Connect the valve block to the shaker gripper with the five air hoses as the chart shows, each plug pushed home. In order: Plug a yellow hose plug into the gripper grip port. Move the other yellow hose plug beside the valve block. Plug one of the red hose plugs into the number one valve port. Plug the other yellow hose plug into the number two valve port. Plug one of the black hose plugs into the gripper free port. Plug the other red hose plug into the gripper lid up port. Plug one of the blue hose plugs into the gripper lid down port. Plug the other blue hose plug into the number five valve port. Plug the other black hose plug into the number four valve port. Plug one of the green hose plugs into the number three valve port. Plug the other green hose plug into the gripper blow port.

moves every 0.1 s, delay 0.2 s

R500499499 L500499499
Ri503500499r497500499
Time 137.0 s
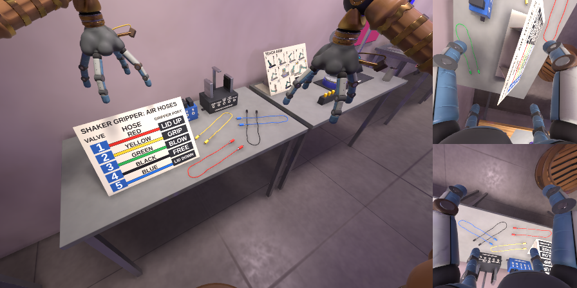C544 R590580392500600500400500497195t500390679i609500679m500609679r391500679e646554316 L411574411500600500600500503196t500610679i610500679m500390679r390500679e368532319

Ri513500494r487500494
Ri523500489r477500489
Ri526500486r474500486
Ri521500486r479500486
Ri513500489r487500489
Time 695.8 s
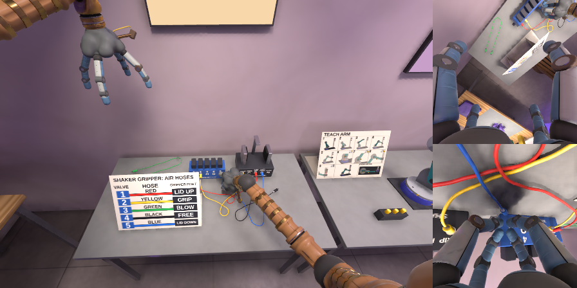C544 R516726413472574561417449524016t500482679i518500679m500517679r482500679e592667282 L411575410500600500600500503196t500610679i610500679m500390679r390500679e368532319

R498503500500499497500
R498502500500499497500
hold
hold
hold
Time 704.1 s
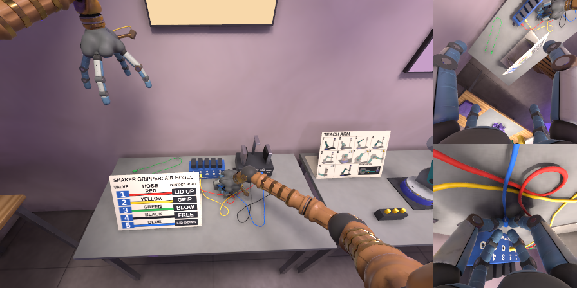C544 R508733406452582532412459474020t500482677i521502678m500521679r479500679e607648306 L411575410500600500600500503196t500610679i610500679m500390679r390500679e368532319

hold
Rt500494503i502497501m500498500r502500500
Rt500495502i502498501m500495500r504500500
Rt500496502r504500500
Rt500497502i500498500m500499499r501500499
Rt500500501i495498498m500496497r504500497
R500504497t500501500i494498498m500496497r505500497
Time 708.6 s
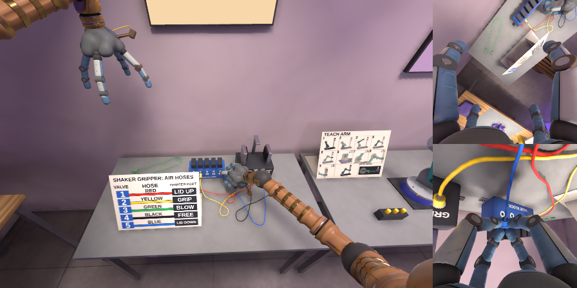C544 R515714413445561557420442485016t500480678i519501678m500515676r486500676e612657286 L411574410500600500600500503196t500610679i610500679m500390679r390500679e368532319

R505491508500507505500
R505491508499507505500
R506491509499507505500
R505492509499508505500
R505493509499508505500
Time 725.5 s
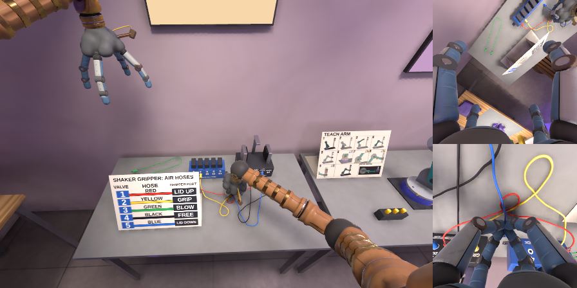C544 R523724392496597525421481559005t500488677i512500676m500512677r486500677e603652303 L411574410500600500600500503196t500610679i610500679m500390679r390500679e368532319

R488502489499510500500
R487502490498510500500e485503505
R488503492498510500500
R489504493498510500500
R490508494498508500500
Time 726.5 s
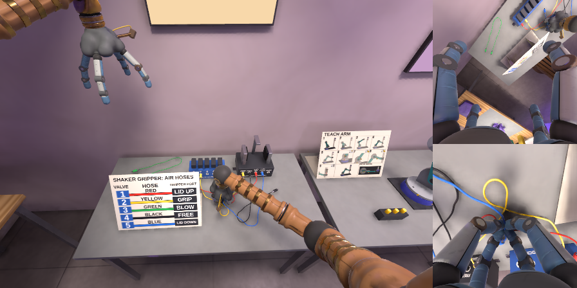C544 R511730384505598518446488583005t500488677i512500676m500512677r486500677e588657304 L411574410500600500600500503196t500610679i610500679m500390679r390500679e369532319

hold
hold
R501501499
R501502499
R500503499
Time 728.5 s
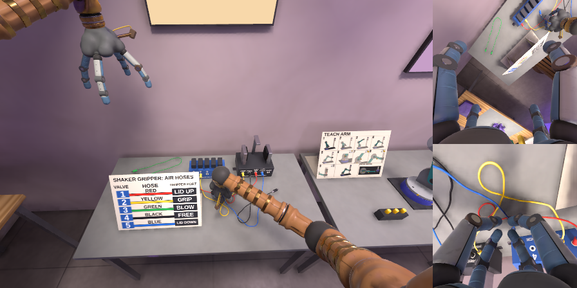C544 R513724390508595531450477583025t500478679i522500679m500522679r478500679e589657303 L411574410500600500600500503196t500610679i610500679m500390679r390500679e369532319

R506501511508502497500
R508501511508502497500
R508500512508502498500
R508501512507502498500
R507502512507502498500
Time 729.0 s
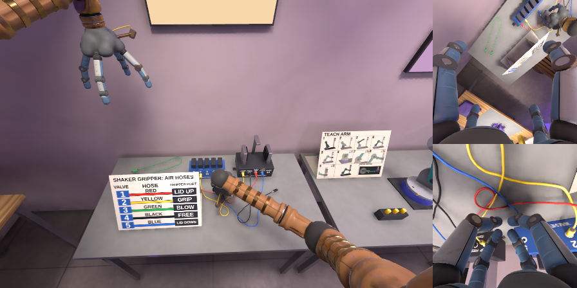C544 R516724398515589543452468582023t500479679i522500679m500521679r479500679e589657303 L411574410500600500600500503196t500610679i610500679m500390679r390500679e369532319

R506504512507502498500e498498505
R506505509506502498500
R505504507505501499500
hold
hold
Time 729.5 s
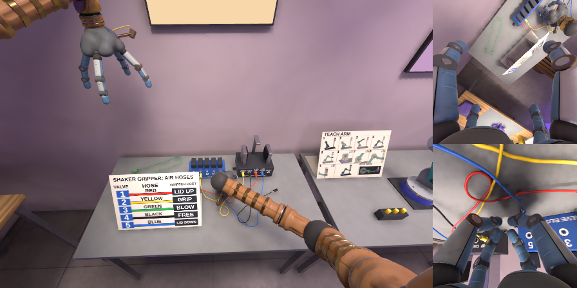C544 R519726405520583553454460579023t500479679i522500679m500521679r479500679e588657304 L411574410500600500600500503196t500610679i610500679m500390679r390500679e369532319

R501499499
hold
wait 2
R498499500500499500500
R496499501500498500500
R493499503500496500500
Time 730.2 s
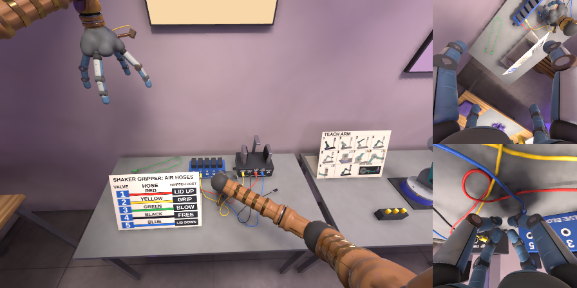C544 R520726405520582554454459579023t500479679i522500679m500521679r479500679e588657304 L411574410500600500600500503196t500610679i610500679m500390679r390500679e369532319

R490498504500495500500
R488498504500495500500
R489499505500495500500
R491499505500495500500
R492500505501495500500
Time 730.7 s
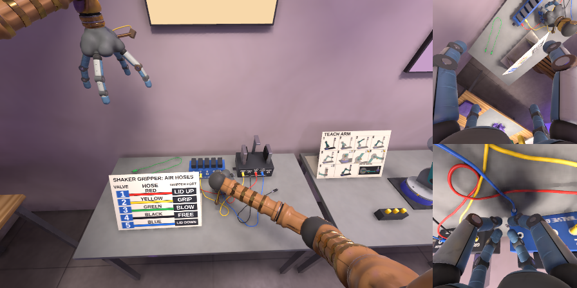C544 R514726408516582555447460575023t500479679i522500679m500521679r479500679e587656307 L411574410500600500600500503196t500610679i610500679m500390679r390500679e369532319

R494504505501495501500
R497507504500496501500
R499507503
R500505500e497496505
R501503499
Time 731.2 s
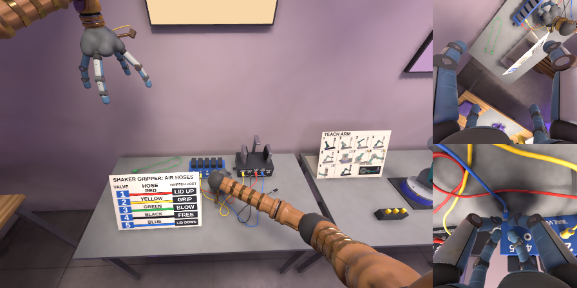C544 R510728411511582556442459570023t500479679i522500679m500521679r479500679e585654309 L411574410500600500600500503196t500610679i610500679m500390679r390500679e369532319

R501500499
hold
hold
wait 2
R501501499
R501502499
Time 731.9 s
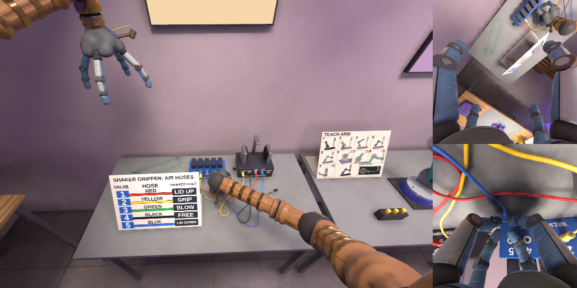C544 R510730411511582557442459570023t500479679i522500679m500521679r479500679e585654310 L411574410500600500600500503196t500610679i610500679m500390679r390500679e369532319

R501502499
R501502499
R501503498
R501503498
R501503498
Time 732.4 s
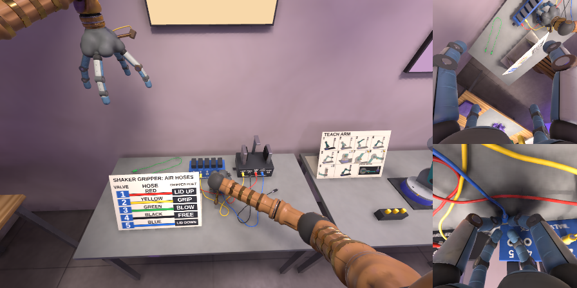C544 R510731411511582557442459570023t500479679i522500679m500521679r479500679e584654310 L411574410500600500600500503196t500610679i610500679m500390679r390500679e369532319

R501503499i499500500
R500504499
R500505499t500498501
hold
Rt500496502
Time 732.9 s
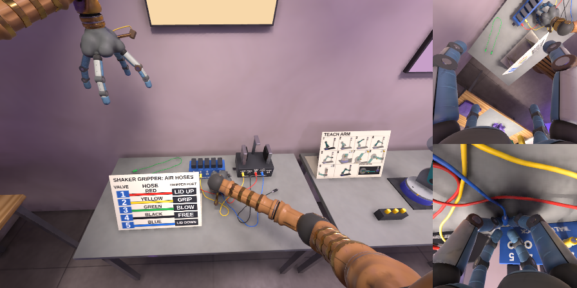C544 R510733412511582557442459570020t500481677i521501678m500521679r479500679e584655310 L411574410500600500600500503196t500610679i610500679m500390679r390500679e369532319

Rt500495502i501497500
Rt500494503i501497501
Rt500495502m500498500r502500500
Rt500496502i501498501m500496500r505500500
Rt500497502m500496500
Rt500499501i498498499m500498499r502500499
Rt500502499i492498496m500494496r506500496
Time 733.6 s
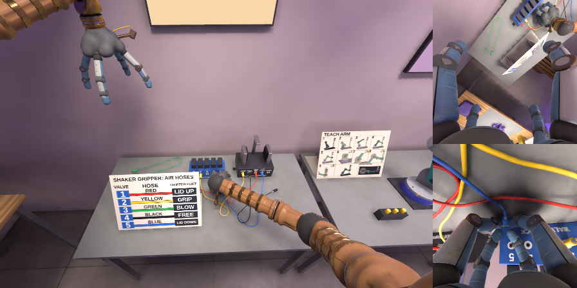C544 R510733412511582557441459570018t500481677i520502678m500519679r481500679e584655310 L411575411500600500600500503196t500610679i610500679m500390679r390500679e369532320

Rt500505497i487498493m500489493r510500493
Rt500505497i486497493m500490494r510500494
R500501499i488496494
hold
R501499499
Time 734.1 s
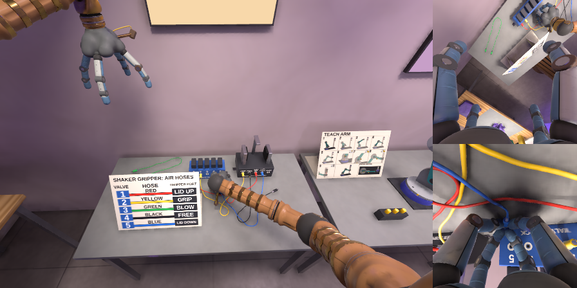C544 R510734411511582556441459570007t500484675i517504677m501510674r490499674e584655309 L411575411500600500600500503196t500610679i610500679m500390679r390500679e369532319

hold
Rt500503499i491496495m499498499r502501499
Rt500500501i495496498m499502502r498501502
Rt500499501i497496499m499504502r496501502
Rt500500501i495496498m499502501r498501501
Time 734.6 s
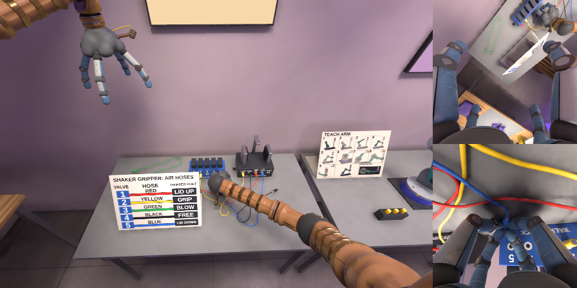C544 R510733411511582556441459570007t500484676i517504677m501510674r490499674e584655309 L411574410500600500600500503196t500610679i610500679m500390679r390500679e369532319

Rt500501500i493496497m499499499r501501499
Rt500503498i491496495m500496497r504501497
R501500499t500504498i489496494m500494497r506500497
R501499499t500505498i488496494m500494497r506500497
R501498498t500501500i493495497m499499500r501501500
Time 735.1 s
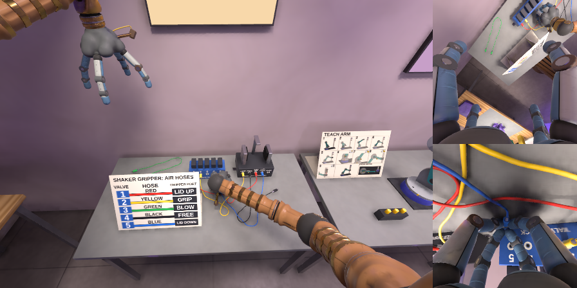C544 R510733411511582556442459570008t500484676i518504677m501512674r489499674e584655309 L411574410500600500600500503196t500610679i610500679m500390679r390500679e369532319

R501497498t500499500i497495499m499504502r496501502
hold
R501497499
R501496499t500503499i496497498m500500501r500501500
R501496498
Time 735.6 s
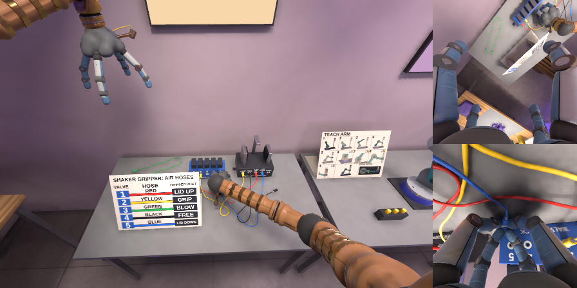C544 R510732411511582557441459570013t500481678i517503677m500514675r486499676e584655309 L411574410500600500600500503196t500610679i610500679m500390679r390500679e369532319

R501496498
R501496498
hold
hold
hold
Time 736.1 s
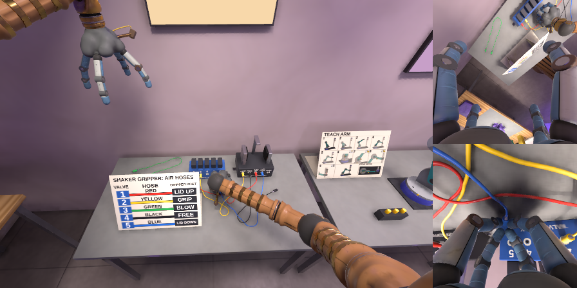C544 R510731410511582557442459570013t500481678i517503677m500513676r487500676e585655309 L411574410500600500600500503196t500610679i610500679m500390679r390500679e369532319

R502497498501499500500
R503494498503497500500
R504491498504495501500
R505488498505494501500
R505488498506494501500
R505488498506494501500e516499495
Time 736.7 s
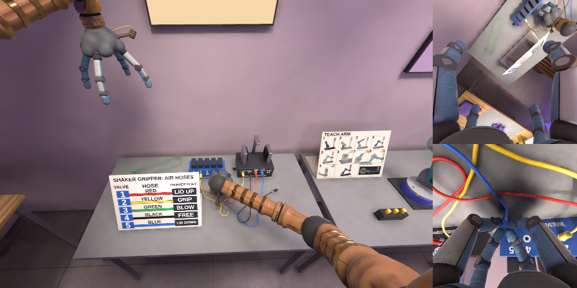C544 R511728410507579561438456565013t500481678i517503677m500513676r487500676e590656305 L412574410500600500600500503196t500610679i610500679m500390679r390500679e369532319

R505489498505495502500m500499499r501500500
R505488499503496504500
R505488499502496505500
R507488499503496505500
R507488500503496505500
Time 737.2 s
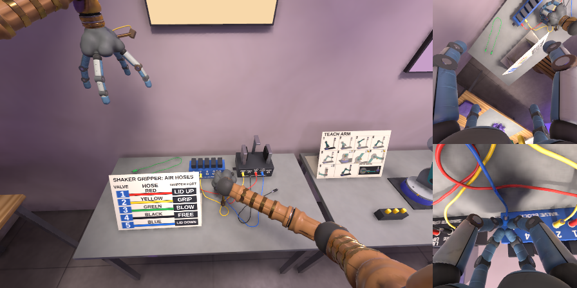C544 R512722410499574567434449555012t500481678i517503677m500513676r487500676e597656302 L411574410500600500600500503196t500610679i610500679m500390679r390500679e369532319

R507488501502496505500
R506488502502496505500
R506488503502497505500
R506489504502497505500
R506491504502496505500
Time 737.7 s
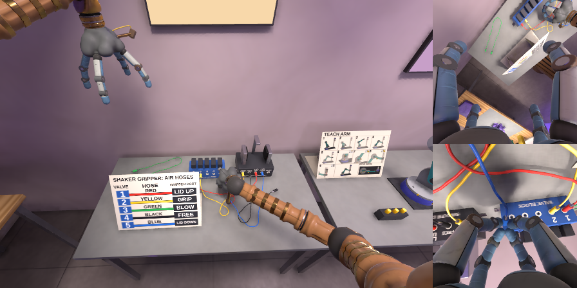C544 R515715411487570570436440548012t500481678i517503677m500513676r487500676e606655297 L411574410500600500600500503196t500610679i610500679m500390679r390500679e368532319

R506492504502496507500
R505492505501497509500
R505492507501498509500
R506492509502498508500i495497498r501500500
R506494509502497509500
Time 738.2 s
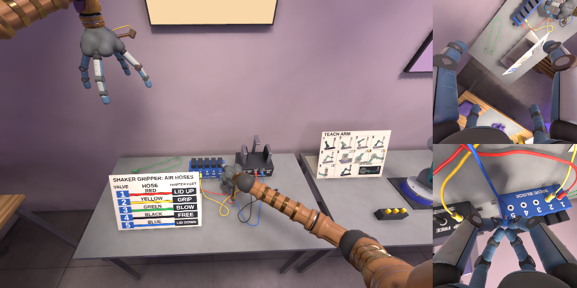C544 R517710414474566571441431542012t500481678i517503677m501513676r487500676e612653294 L411574410500600500600500503196t500610679i610500679m500390679r390500679e368532319

R507495509501497509500i496497498
R506497508501498508500t500504498i494497497m499498499r502500499
R504499509501499507500t500503499i496497498m499500500r500500499
R502501510500499506500
R501501510500499506500
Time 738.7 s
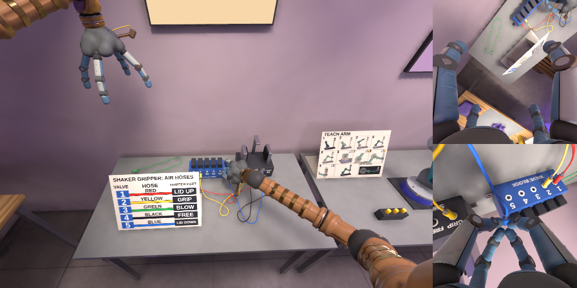C544 R519707419462559571451422538012t500481678i517503677m500513676r488500676e617650293 L411574410500600500600500503196t500610679i610500679m500390679r390500679e368532319

R500501508
R500500505501500503500
R500499502
hold
R501499499
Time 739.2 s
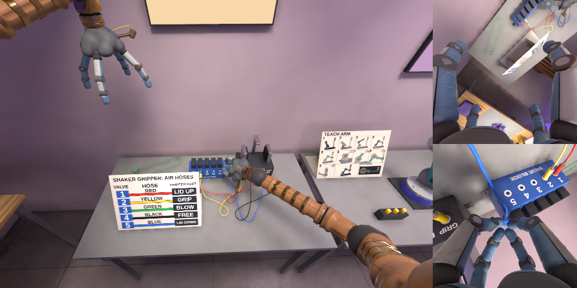C544 R519708424456555571458417537012t500481678i517503677m500513676r487500675e617648296 L411574410500600500600500503196t500610679i610500679m500390679r390500679e368532319

hold
hold
R500501500
R500502500
R499502499
R499502499
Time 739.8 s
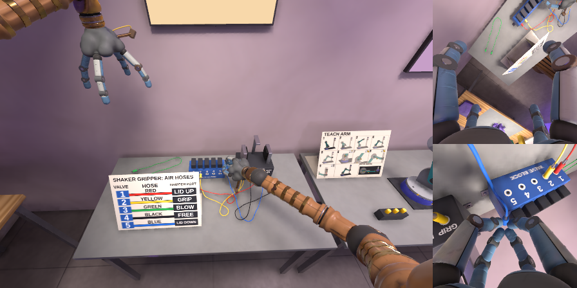C544 R519709425456554571458417537012t500481678i517503677m500513676r487500675e617648296 L411574410500600500600500503196t500610679i610500679m500390679r390500679e368532319

R500502499
R500501499
R500502499
R500502499
R499502498
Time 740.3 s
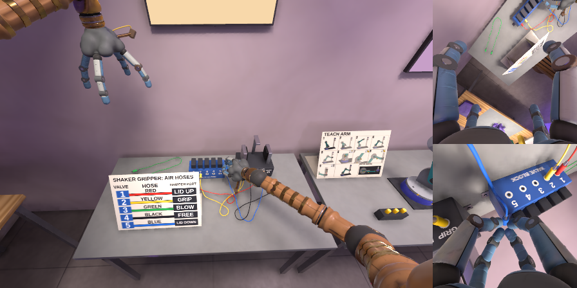C544 R519710425456554571458417537012t500481678i517503677m500513676r487500675e616649296 L411574410500600500600500503196t500610679i610500679m500390679r390500679e368532319

R498502498
hold
Rt500504498i495497498m500498499r502500500
Rt500505497i494497497m500496498r504500499
Rt500506497i492497496m500495498r505500498
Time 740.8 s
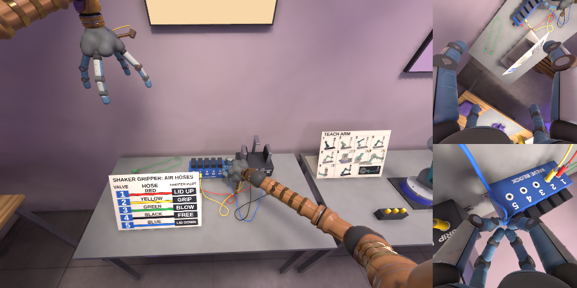C544 R519711425456554572458417537012t500481678i516503677m500513676r487500675e615650296 L411574410500600500600500503196t500610679i610500679m500390679r390500679e368532319

Rt500507496m500495497r505501497
Rt500506497m500497498r503501498
R498500498t500504498i495497497m500499499r501501499
R498501499i496497498m499500500r499501500
R498501499t500503499i497496499m500501501r499501501
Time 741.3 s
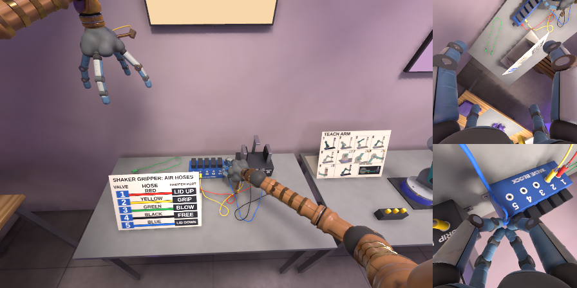C544 R519711425456554572458417537009t500482678i515503677m500511675r490499675e615650296 L411574410500600500600500503196t500610679i610500679m500390679r390500679e368532319

R497501499t500502499i498496499m500501501r499501501
R497502499r499501501
R497502499t500502499m500501500
R496502499t500502499i500496500r499501500
hold
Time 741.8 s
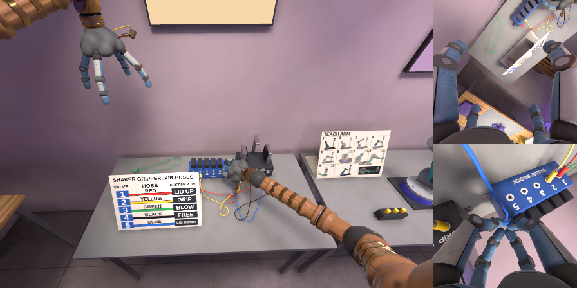C544 R518712426456554572458417537012t500481678i514504676m500513676r487499676e614650296 L411574410500600500600500503196t500610679i610500679m500390679r390500679e368532319

Rm501500500
Rt500503499i501496501
hold
Rt500504498i499496500m501498499r501500499
R497500498t500508496i495496498m501494497r506500497
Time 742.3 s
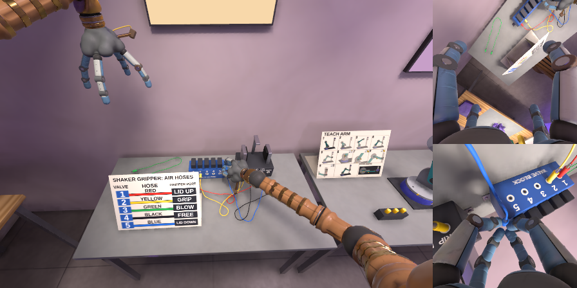C544 R518712426456554572458417537015t500480679i513504675m499514676r486500676e614650296 L411574410500600500600500503196t500610679i610500679m500390679r390500679e368532319

R498500498t500510495i493496497m501492496r508500496e501494507
R499499498
R499498498i493496496
R500497498t500508496
R500497499
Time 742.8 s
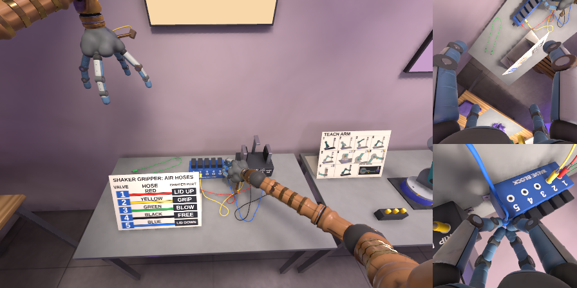C544 R519713425456554572458417537012t500481678i513504676m500512676r491499674e615649297 L411574410500600500600500503196t500610679i610500679m500390679r390500679e368532319

R500497499
R500497499t500506497i494495497m500495498r501502500
R501496499t500503499i498495499m500499500r497502502
R501496499t500502499i499495500m500501500r496501502
R500496499t500503498
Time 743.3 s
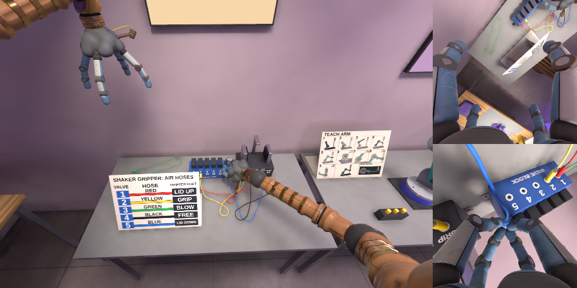C544 R519711425456554571458417537012t500481678i514504676m500513676r491499674e616648297 L411574410500600500600500503196t500610679i610500679m500390679r390500679e368532319

R499497499r498501501
R499498499i498497499
R499498499
hold
hold
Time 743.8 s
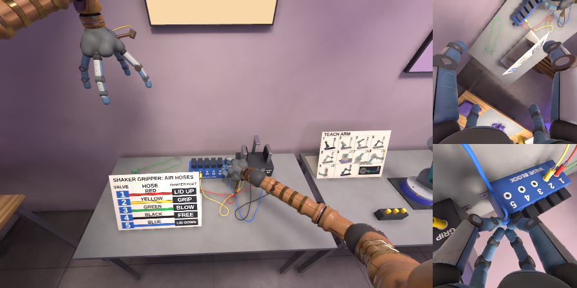C544 R518710425456554571458417537014t500480678i515503677m500514676r487499676e616648297 L411574410500600500600500503196t500610679i610500679m500390679r390500679e368532319

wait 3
R500500498
hold
R499500498
R499500499
hold
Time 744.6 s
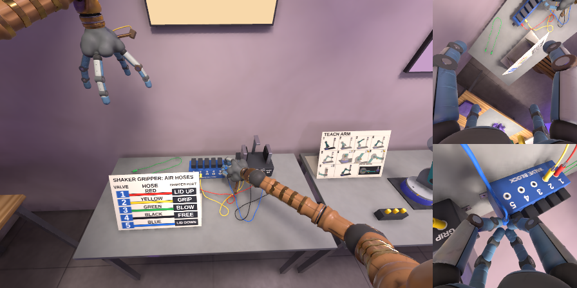C544 R518710425456554571458417537014t500480678i516503677m500514676r487500676e616649297 L411574410500600500600500503196t500610679i610500679m500390679r390500679e368532319

R500500499
hold
hold
hold
R500500499
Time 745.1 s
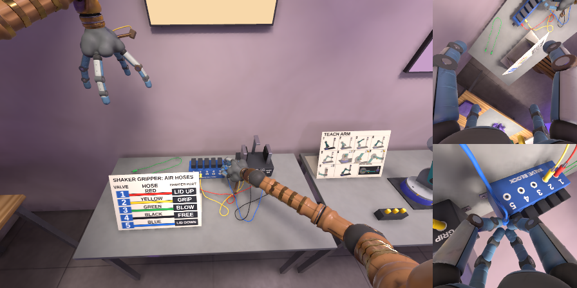C544 R517711425456554571458417537014t500481678i515503677m500514676r487500676e615649297 L411574410500600500600500503196t500610679i610500679m500390679r390500679e368532319

R499501499
R499501499
R499501499t500504498i497496499m500498499r501500499
Rt500505497i496496498m500496498r503500498
R499501499t500506497i495496497m501495498r504500498
Rt500507497i494496497m501494497r505501498
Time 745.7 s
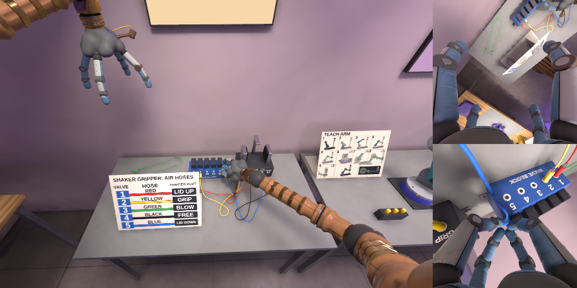C544 R517711425456554571458417537013t500481678i514504676m499514676r488499676e615649297 L411574410500600500600500503196t500610679i610500679m500390679r390500679e368532319

Ri493496496m501494496r505501497
Rm500495497r504501498
R498501499t500505498i495495498m500497499r501501499
Rt500503498i497495498m500499499r499501500
R497502499i498495500m501499500r498501501
Rt500502499i499495500m501500500
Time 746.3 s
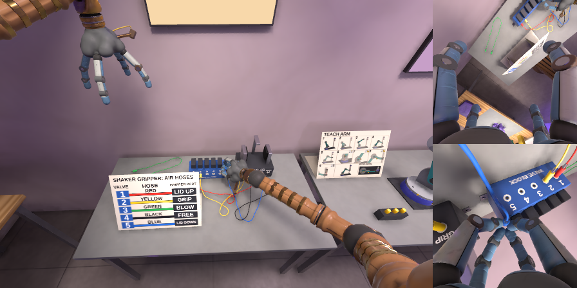C544 R517711425456554571458417537010t500482678i514505676m499512675r490499675e615649297 L411574410500600500600500503196t500610679i610500679m500390679r390500679e368532319

R497503499r498501501
Ri500494501m501500500
R496503499t500501499i501494501
R496503499499500500500m501500500
hold
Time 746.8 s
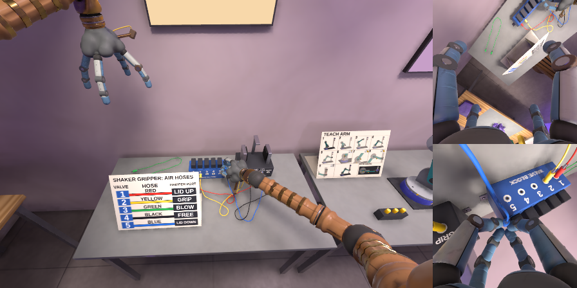C544 R517712425456554572458417537012t500482678i513506676m499514676r487499676e614649298 L411574411500600500600500503196t500610679i610500679m500390679r390500679e368532320

Ri502493501
R496503499t500501500r499501501
hold
Ri502493502
R497503499500500502500i503493502
R498503499500500504500t500503499i504492503m502500500
R498503498500500504500
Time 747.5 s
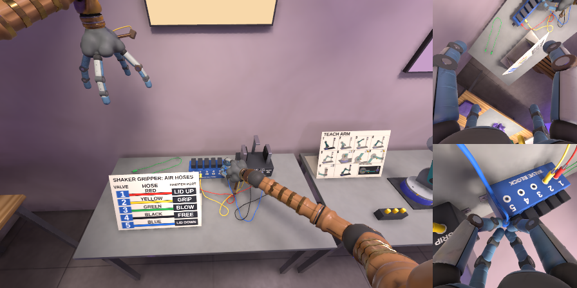C544 R517712425455554571459417537014t500481678i513506675m498514676r486500677e614649298 L411574411500600500600500503196t500610679i610500679m500390679r390500679e368532320

R498503498499500504500t500502499i502495502
R498503498499500505500
R498503498500500505500
R498503498500500504500
R498503498500500504500
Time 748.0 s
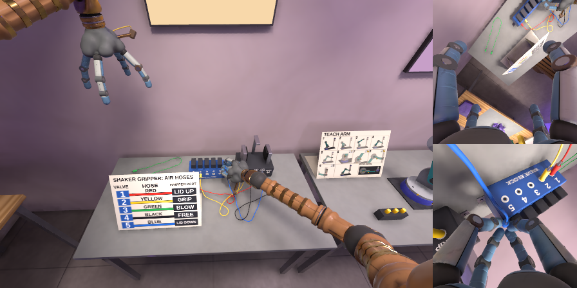C544 R517712425451551571466414538014t500481678i513506675m499515677r486500677e615649297 L411574411500600500600500503196t500610679i610500679m500390679r390500679e368532319

R499503498500500505500
R499503498500500504500
R498503498499499502500
R498502498
R498502498500500500500
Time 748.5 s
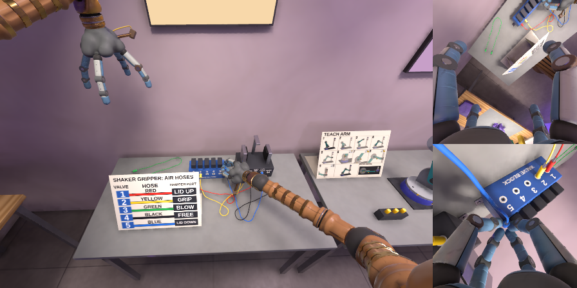C544 R517712425447546571473411537015t500481678i514507676m499515677r486500677e616650295 L411574411500600500600500503196t500610679i610500679m500390679r390500679e368532319

hold
hold
hold
hold
R498503498
hold
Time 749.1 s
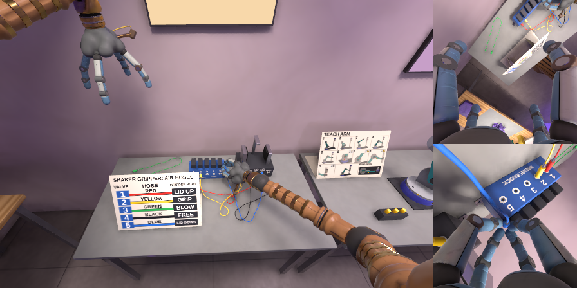C544 R517713425447546571473411537014t500482678i514507676m499515677r486500677e616649296 L411574410500600500600500503196t500610679i610500679m500390679r390500679e368532319

R497503497
hold
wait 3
R498503497
hold
R499503497
